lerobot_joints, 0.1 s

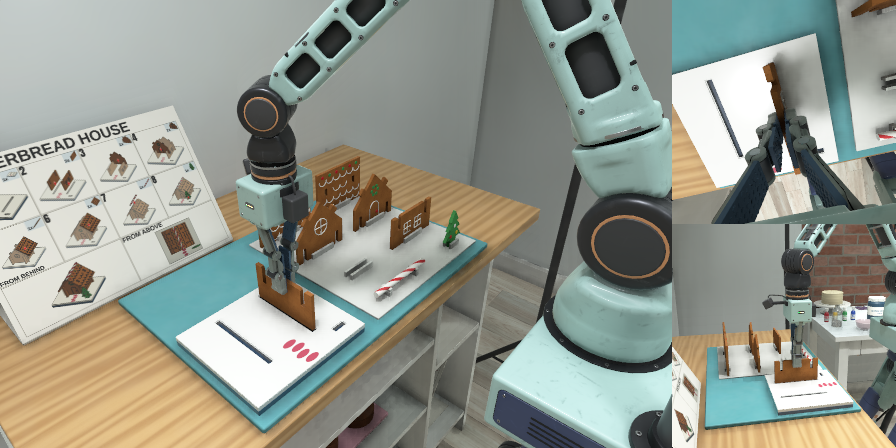R joints -2 26 23 110 -15 46 33, 455 160 96, 1 -1 -100, 0 -100 1, 6. Torso joints 374. Base. Camera -48 572 579, 59 -63 -51, -74 -68 -2
{"j1.pos": -2.1, "j2.pos": 26.5, "j3.pos": 23.0, "j4.pos": 110.5, "j5.pos": -14.9, "j6.pos": 45.6, "j7.pos": 33.4, "grip.pos": 4, "t1.pos": 373.8, "forward.pos": 0.0, "left.pos": 0.0, "turn_left.pos": 0.0}

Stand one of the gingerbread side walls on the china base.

{"j1.pos": -2.2, "j2.pos": 26.8, "j3.pos": 22.9, "j4.pos": 110.5, "j5.pos": -15.1, "j6.pos": 45.3, "j7.pos": 33.6, "grip.pos": 0, "t1.pos": 373.8, "forward.pos": -0.2, "left.pos": -0.2, "turn_left.pos": 0.0}
